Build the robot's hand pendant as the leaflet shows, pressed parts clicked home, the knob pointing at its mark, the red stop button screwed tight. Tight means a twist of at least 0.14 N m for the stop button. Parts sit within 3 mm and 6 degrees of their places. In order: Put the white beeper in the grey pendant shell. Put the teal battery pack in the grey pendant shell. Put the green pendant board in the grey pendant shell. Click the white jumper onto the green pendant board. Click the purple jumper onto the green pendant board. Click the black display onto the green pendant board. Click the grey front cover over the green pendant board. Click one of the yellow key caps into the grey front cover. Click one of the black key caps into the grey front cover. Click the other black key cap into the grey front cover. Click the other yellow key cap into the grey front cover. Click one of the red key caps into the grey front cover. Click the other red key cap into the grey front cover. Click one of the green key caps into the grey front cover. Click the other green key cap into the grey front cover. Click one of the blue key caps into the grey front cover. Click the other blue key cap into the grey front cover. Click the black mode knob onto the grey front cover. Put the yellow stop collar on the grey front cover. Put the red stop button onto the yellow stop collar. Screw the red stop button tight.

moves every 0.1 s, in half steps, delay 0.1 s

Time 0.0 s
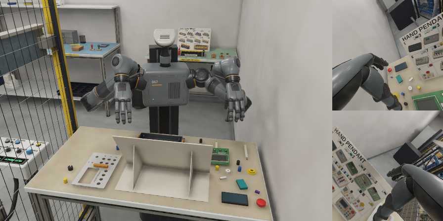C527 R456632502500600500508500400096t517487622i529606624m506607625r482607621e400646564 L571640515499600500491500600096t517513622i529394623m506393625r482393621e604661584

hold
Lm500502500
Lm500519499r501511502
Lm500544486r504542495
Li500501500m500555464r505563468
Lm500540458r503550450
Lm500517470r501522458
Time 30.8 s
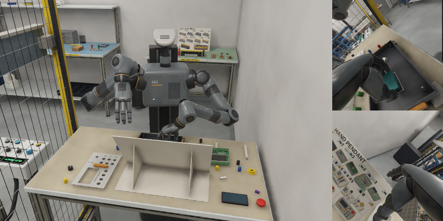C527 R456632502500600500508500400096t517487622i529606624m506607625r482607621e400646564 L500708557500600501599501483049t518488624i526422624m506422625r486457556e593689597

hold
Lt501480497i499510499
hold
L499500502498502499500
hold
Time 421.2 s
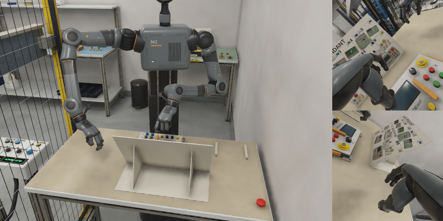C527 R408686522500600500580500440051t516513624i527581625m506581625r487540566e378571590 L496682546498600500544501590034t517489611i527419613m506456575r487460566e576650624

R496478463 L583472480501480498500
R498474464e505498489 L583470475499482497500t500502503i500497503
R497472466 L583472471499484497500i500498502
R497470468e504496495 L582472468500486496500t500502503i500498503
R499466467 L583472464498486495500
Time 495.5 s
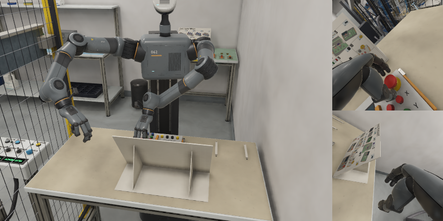C527 R408649486500600500580500440051t516513624i527581625m506581625r487540566e386575580 L464699551499600500532500595050t517486623i527420625m506420624r487459566e546600557

L497506501500464500500
L499504502498470499500
L499502502498478499500
L500502500
L500502500500498500500
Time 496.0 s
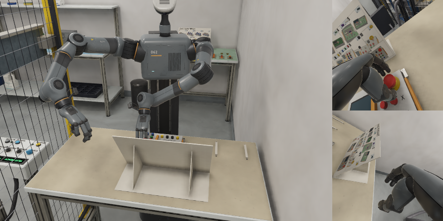C527 R408649486500600500580500440051t516513624i527581625m506581625r487540566e386575580 L463699552499600500503500600050t517486623i527420625m506420624r487459566e542607559

hold
hold
Lt500497500i500503500m500503500
Lt500495500i500505500m500505500
Li500505500
Lt500496500i499505500m500505500
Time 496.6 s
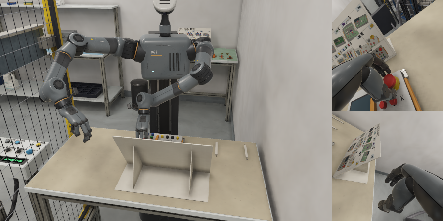C527 R408649486500600500580500440051t516513624i527581625m506581625r487540566e386575580 L463700552499600500502500600043t517483623i526424625m506423624r487459566e542607559

Lt500496500i499506500m500505500
Li499505500m500505500
Lt500497500i499506500m500505500
Lt500497500i500501499m500505500
Lt500501500i500502499m500499500
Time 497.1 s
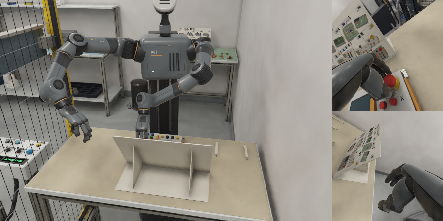C527 R408649486500600500580500440051t516513624i527581625m506581625r487540566e386575580 L463700552499600500502500600032t517479623i526430625m506430625r487459566e542607559

Lt500496499i500504499m500501499
Lt501491499i500506500m500503499r500500497
Lt501492499
Lt501492499m500504499r500500497
L500502500500508500500t501491499i500506499r500500497
L500502500500516500500r500500497
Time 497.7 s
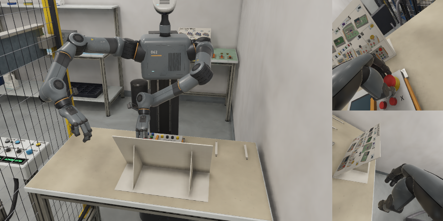C527 R408649486500600500580500440051t516513624i527581625m506581625r487540566e386575580 L463700552499600499503501600031t517478623i526431625m506431624r487459563e542607559

L502502501500526500500t501490498m500504499r500500497e511480496
L502502501500534500500t501489498i499507498r500500497
L500502500500538500500t500488498m500505499
L500500500500538500500r500499498
L502500501502538501500r500499498
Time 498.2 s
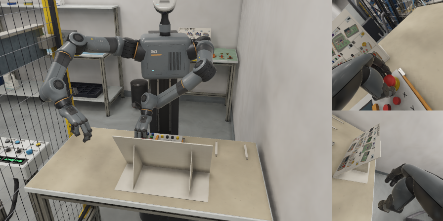C527 R408649486500600500580500440051t516513624i527581625m506581625r487540566e386574580 L463700552499600500530501595030t517478624i525432625m506431624r487459559e545602558

L502502501502538501500e515476496
L502502501500538500500
L500502500500538500500r500499499
L501502498500538500500
L503502499500538500500
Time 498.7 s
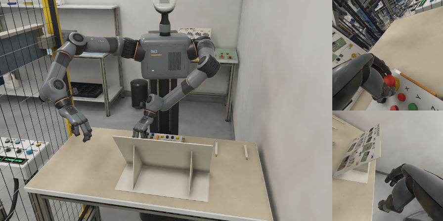C527 R408649486500600500580500440051t516513624i527581625m506581625r487540566e386574580 L463700552499600500562500579030t516478624i525432625m506431625r486458557e549597557

L503502499500538500500
L503502499500538500500e513486499
L501502498502538501500
L501502498502538501500
L503502499500538500500
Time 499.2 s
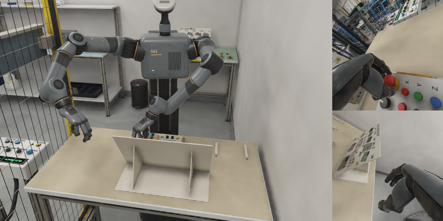C527 R408649486500600500580500440051t516513624i527581625m506581625r487540566e386574580 L462700552499600501585500552030t516478624i525432625m506431625r486457556e553593557

L501502498500538500500
L501502498500538500500
L502500496499538502500
L502500496500538500500
L502500496500538500500
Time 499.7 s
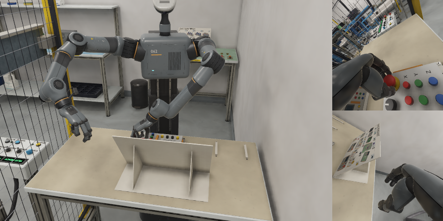C527 R408649486500600500580500440051t516513624i527581625m506581625r487540566e386574580 L462700552499600500598501519030t516478624i525431625m506431625r486457556e554592557

L501502498500538500500
L499502497502538501500
L499502497500538500500
L501500498500538500500
L501500498500538500500e488508501
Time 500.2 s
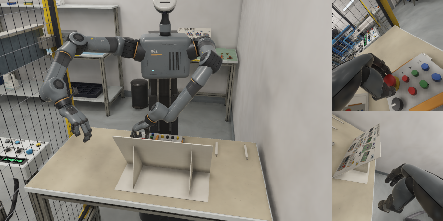C527 R408649486500600500580500440051t516513624i527581625m506581625r487540566e386574580 L463700553500600501599501483030t516478624i525431625m506431625r486457556e552592557

L499502497500538500500
L499502497500538500500
L499500497500536500500
L499500497500536500500
L497502497500538500500
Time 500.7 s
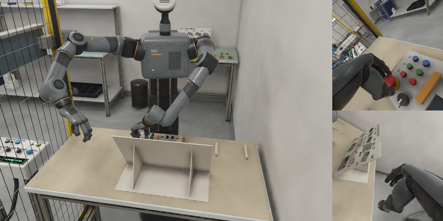C527 R408649486500600500580500440051t516513624i527581625m506581625r487540566e386574580 L463700553500600501586501450030t517477624i526431625m506431625r486457556e547594557

L499502497500538500500
L499502497500538500500
L498502495500538500500e476526505
L500502496500538500500
L500502496500538500500
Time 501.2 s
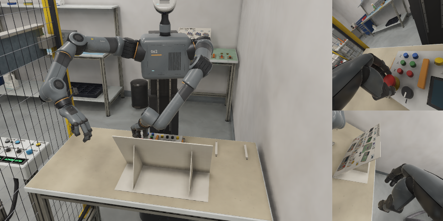C527 R408649486500600500580500440051t516513624i527581625m506581625r487540566e386574580 L463700553500600501563501423030t517477624i526431625m506431625r486457556e540598558

L498502495500538500500e471524511
L498500495498538499500
L500500496497536501500e472524509
L497502497499538502500
L497502497500536500500e473534517
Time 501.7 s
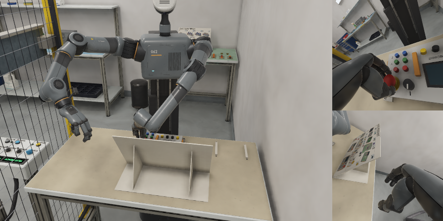C527 R408649486500600500580500440051t516513624i527581625m506581625r487540566e386575580 L463700553500600501532501405030t517477624i526430625m506430625r486457556e533603560

L497502497498530499500
L498502495498522499500e484526511
hold
L497502497500502500500
hold
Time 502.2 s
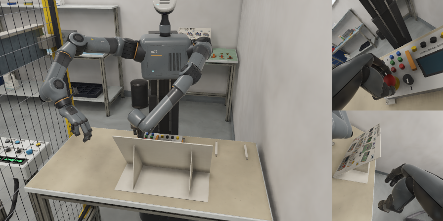C527 R408649486500600500580500440051t516513624i527581625m506581625r487540566e386575580 L463700553501600501512501401030t517477624i526430625m506430625r486457556e528610563

hold
L500502496
L500500496t500492498i500506499m500505498
Lt500497500i500502500m500502500
Lt500501500i500499500m500499500
Lt500502500i500499500m500499500
Lt500502500i500499500m500499500
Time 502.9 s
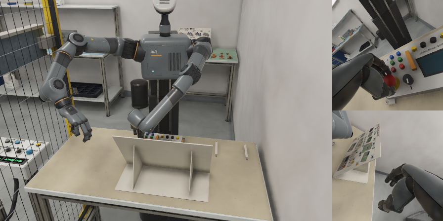C527 R408649486500600500580500440051t516513624i527581625m506581625r487540566e386575580 L463700553501600501512501401032t517477624i526429625m506429625r486457556e528610563

Lt500503500i500499500m500498500
Lt500505500i501495500m500495500r500501502
Lt500508500i501491499m500491499r500501505
Lt500506500i501492499m500493499r500502506
Li500497500m500497500r500502506
